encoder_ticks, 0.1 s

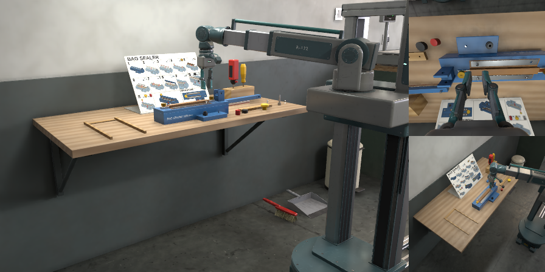R joints 66 96 85 85 0 -96 24, 306 -572 963, 0 0 -100, 100 0 0, 22. Torso joints 630. Base. Camera 1324 870 1227, -55 -79 -27, -82 57 -1
2798,3146,85,85,2048,951,2320,22,630,0,0,2048

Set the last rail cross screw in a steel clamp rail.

2800,3146,85,85,2049,951,2318,22,630,-7,0,2048
